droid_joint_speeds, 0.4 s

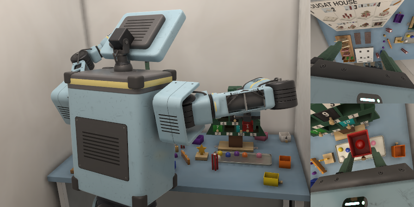R joints 106 58 -111 106 -103 55 -144, 513 -293 176, 41 13 -90, 30 -95 0, 49. L joints 119 44 -88 81 -76 109 -140, 480 297 415, 0 0 -100, 0 -100 0, 110. Torso joints 521. Base. Camera -937 -794 765, 78 55 -28, 55 -83 -8

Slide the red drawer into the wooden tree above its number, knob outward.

[0.05, -0.28, -0.02, -0.33, 0.16, -0.02, -0.10, 0.60, 0.03, 0.01, 0.01, 0.02, 0.01, 0.01, 0.02, 0.00, -0.005, 0.000, 0.000, 0.000]
